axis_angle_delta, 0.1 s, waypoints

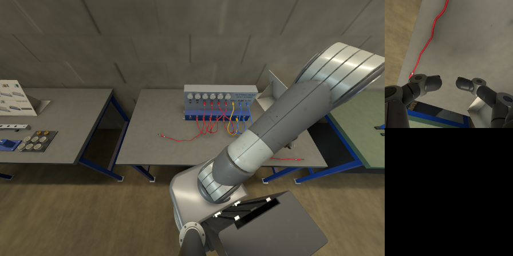R 138 -547 957, 0 -24 -97, 100 4 -1, 22, tips 0 -24 158, 30 124 157, 0 22 160, -30 125 157. Base. Head -24 56. Camera 5 128 1698, 50 -22 -83, -40 -91 0

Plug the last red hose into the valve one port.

position: -6.4 -5.7 -1.8; rotation: 0.28 -0.14 -0.95 11.8; thumb: 0.0 0.0 0.0; index: 0.0 0.0 0.0; middle: 0.0 0.0 0.0; ring: 0.0 0.0 0.0
base: 0.0 0.0 0.0
head: 0.3 0.0
